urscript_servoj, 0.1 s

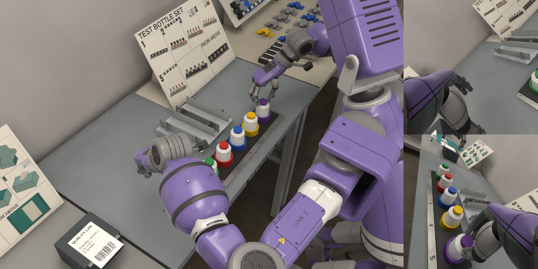R joints 91 71 -63 132 78 -60 10, 420 -158 90, 0 0 -100, 64 77 1, 24, tips 15 26 125, 24 66 126, 6 64 126, -10 43 56. L joints 124 91 -86 121 -95 62 -164, 450 346 152, 0 0 -100, -96 27 0, 80, tips 15 1 124, 24 -94 126, 6 -94 125, -10 -40 66. Torso joints 399. Base. Camera -17 792 922, 42 -58 -70, -81 -58 -1
servoj([1.5935, 1.2359, -1.0948, 2.3063, 1.3629, -1.0443, 0.1789]) # right
rq_move(190) # right
set_thumb([0.015, 0.026, 0.125]) # right
set_index([0.024, 0.066, 0.126]) # right
set_middle([0.006, 0.064, 0.126]) # right
set_ring([-0.010, 0.043, 0.056]) # right
servoj([2.1717, 1.5952, -1.5089, 2.1155, -1.6641, 1.0885, -2.8551]) # left
rq_move(44) # left
set_thumb([0.015, 0.001, 0.124]) # left
set_index([0.024, -0.094, 0.126]) # left
set_middle([0.006, -0.094, 0.125]) # left
set_ring([-0.010, -0.040, 0.066]) # left
set_torso([0.399])
set_base([0.000, 0.000, 0.0000])

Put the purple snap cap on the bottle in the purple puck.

servoj([1.6039, 1.2355, -1.0873, 2.3075, 1.3759, -1.0554, 0.1801]) # right
rq_move(156) # right
set_thumb([0.015, 0.018, 0.125]) # right
set_index([0.024, 0.074, 0.126]) # right
set_middle([0.006, 0.073, 0.126]) # right
set_ring([-0.010, 0.042, 0.059]) # right
rq_move(45) # left
set_thumb([0.015, 0.000, 0.124]) # left
set_index([0.024, -0.093, 0.126]) # left
set_base([0.000, 0.000, 0.0002])
